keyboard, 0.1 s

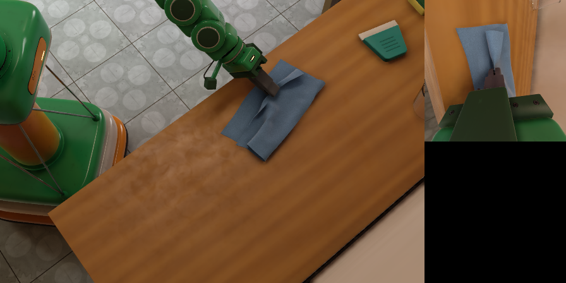R 103 1050 562, 68 64 -37, 51 -77 -39, 2. Camera 1073, -3 92 38, 100 4 0

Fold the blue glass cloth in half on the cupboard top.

> a3 w3
